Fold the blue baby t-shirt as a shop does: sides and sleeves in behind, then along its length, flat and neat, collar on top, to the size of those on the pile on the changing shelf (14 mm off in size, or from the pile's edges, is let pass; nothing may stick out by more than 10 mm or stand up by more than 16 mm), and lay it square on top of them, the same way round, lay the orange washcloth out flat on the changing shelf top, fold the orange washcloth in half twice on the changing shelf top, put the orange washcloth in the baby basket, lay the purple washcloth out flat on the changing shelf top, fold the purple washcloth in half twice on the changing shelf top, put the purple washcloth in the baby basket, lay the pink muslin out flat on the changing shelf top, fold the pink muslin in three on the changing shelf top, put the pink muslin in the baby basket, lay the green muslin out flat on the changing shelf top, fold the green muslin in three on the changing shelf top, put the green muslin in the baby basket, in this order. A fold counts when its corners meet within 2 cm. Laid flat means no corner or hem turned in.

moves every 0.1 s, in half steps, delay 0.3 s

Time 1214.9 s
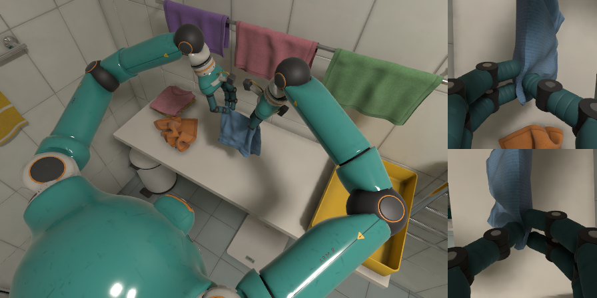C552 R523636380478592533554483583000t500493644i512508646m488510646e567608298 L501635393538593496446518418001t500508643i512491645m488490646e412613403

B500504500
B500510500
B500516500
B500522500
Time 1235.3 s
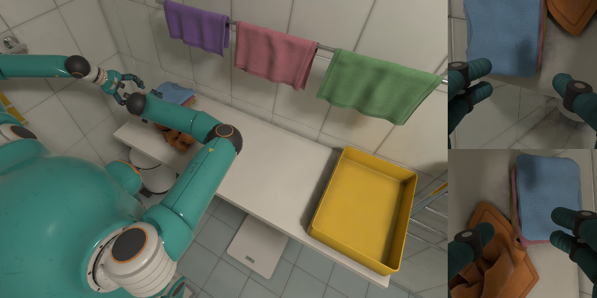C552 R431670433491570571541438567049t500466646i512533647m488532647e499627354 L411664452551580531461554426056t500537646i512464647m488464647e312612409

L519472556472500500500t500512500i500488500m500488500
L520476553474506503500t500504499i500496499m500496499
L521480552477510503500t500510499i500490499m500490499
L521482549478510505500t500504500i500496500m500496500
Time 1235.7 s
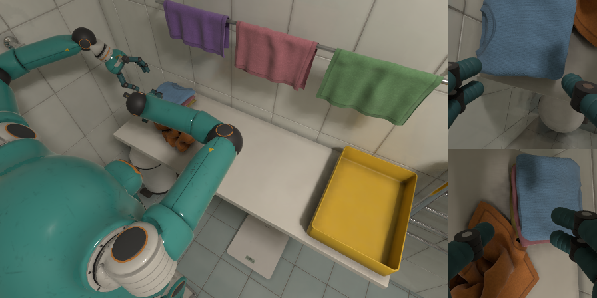C552 R431670433491570571541438567049t500466646i512533647m488532647e499627354 L414657464553583516464539415072t500545646i512456647m488456647e319619416

L522484547478510505500t500511500i500489500m500488500
L521486542478508505500t500517500i500486500m500486500
L514492527487506503500t500516501i500486501m500486501
Li500490500m500490500
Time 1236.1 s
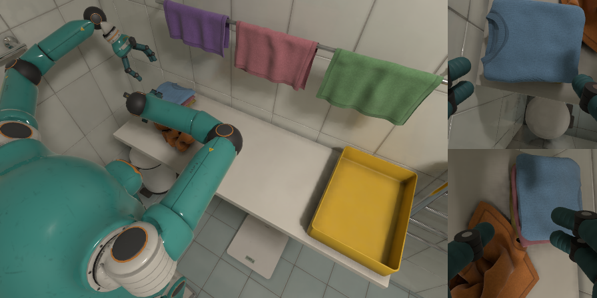C552 R431670434491570571541438567049t500466646i512533647m488532647e499627354 L420652475551586494457520412092t500555646i512446647m488446647e343624428

Lt500505500i500492500m500492500
Lt500504499
L500500500500498500500t500502499
hold
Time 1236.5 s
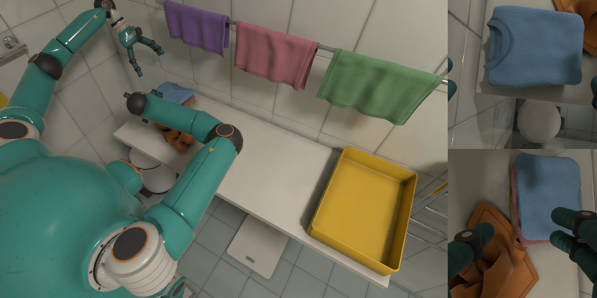C552 R431670434491570571541438567049t500466646i512533647m488532647e499627354 L422650479549586485452512413124t500572646i512431647m488431647e352623430

R506500513497502502500t500498500i500501500m500502500 L497508487506500501500t500495500i500505500m500505500
R515498534492502503500 L493522462516500500500
R517498548489500506500t500497500i500503500m500503500 L489534442522500503500t500490499i500510499m500510499
R519498549488500507500i500502500 L489538438525500503500t500490499i500510499m500510499
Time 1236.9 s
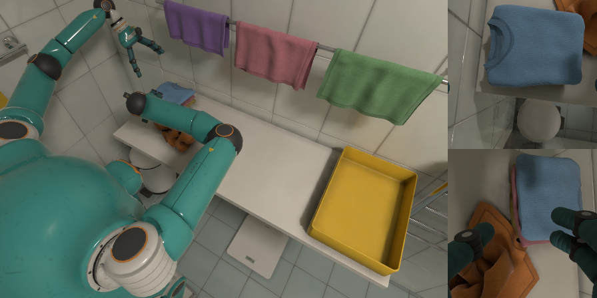C552 R431670434491570571541438567049t500466646i512533647m488532647e499627353 L422650479549586485453512412126t500575646i512426647m488426647e351623430

R518500545487502506500t500498500i500503500m500503500 L491542441526502500500t500491499i500510499m500510499
R517500540488502504500 L494544448526502500500t500493500i500511500m500511500e435490470
R512500531488500504500t500497500i500503500m500503500 L494546457525502503500t500494500i500512500m500512500
R509498521487500506500t500498500m500502500 L494546467525500503500t500494500i500512500m500512500
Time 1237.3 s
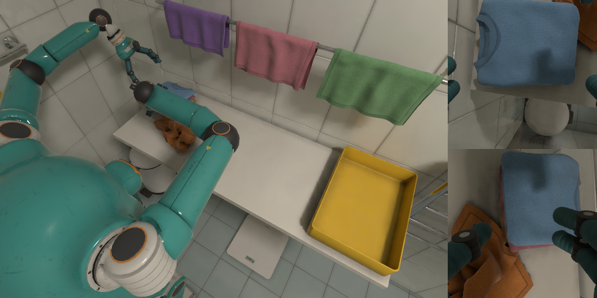C552 R434670442489575565544445571054t500464646i512535647m488535647e497626355 L420657469548588499453524415110t500564645i512437647m488437647e335625425

R504504512489502506500t500505500i500495500m500495500 L494546477521500501500t500494500i500512500m500512500
R501518504t500505500i500495500m500495500 L496548485t500493500i500512500m500512500
R499536498t500511500i500489500m500489500 L497550492503502500500t500492500i500512500m500512500
R498554494t500512500i500488500m500487500 L498552497t500491500i500512500m500512500
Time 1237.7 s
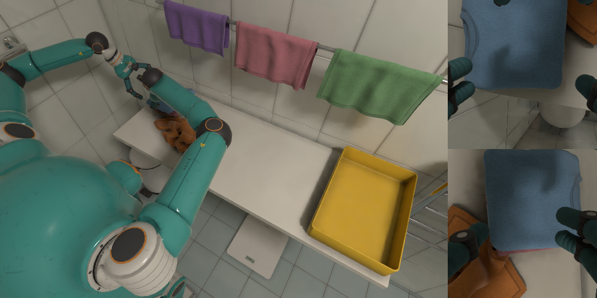C552 R437670449486580558547454575059t500461646i512537647m488538647e492625357 L419667460547587516453540422088t500555645i512451647m488451647e323623419

R497556492t500504499i500497499m500497499 L498546497t500491500i500512500m500512500
R496532495t500502500i500498500m500498500 L499526498t500491500i500512500m500512500
Rt500503499i500498499m500497499 Lt500488500i500506500m500506500
Rt500510498i500492499m500492499 Lt500488500i500505500m500505500
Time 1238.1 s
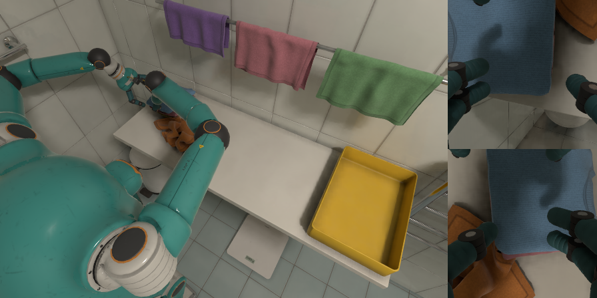C552 R437679448485581556548456576035t500474646i512526647m488526647e491630357 L418679458547586520452544424061t500545645i512467647m488467647e321627418

Rt500503500i500496500m500496500 Lt500488500i500504500m500504500
Rt500504499i500496499m500496499 Lt500498500i500501500m500501500
Rt500498501i500500501m500501501 Lt500496499i500506499m500506499
Rt500498501 Lt500496500i500501500m500501500
